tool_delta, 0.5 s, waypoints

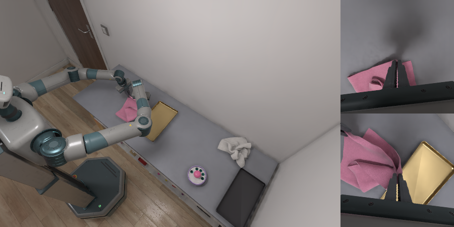R -222 1169 869, 5 100 7, 99 -4 -16, 5. L -378 1212 1012, 7 99 8, 71 -11 70, 4. Base. Camera 1283, -1 83 56, 100 1 0

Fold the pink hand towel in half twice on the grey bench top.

R530483513499501460499 L550515499497500495498 B500500500
